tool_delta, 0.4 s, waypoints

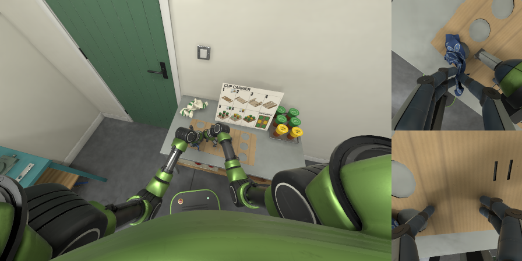R 90 886 409, 3 100 0, 96 -3 -29, 84, tips 0 -51 145, 12 50 146, -12 50 147. L 0 802 366, -5 99 13, 93 0 37, 0, tips 0 11 147, 12 -7 148, -12 -6 148. Base. Head -6 60. Camera 1684, 0 87 50, 100 0 0

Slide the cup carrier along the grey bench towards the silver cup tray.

R499501506500500500502t500497501m500497501 L520490446500500500500t500486494i500511495m500511495 B500500500 E499500
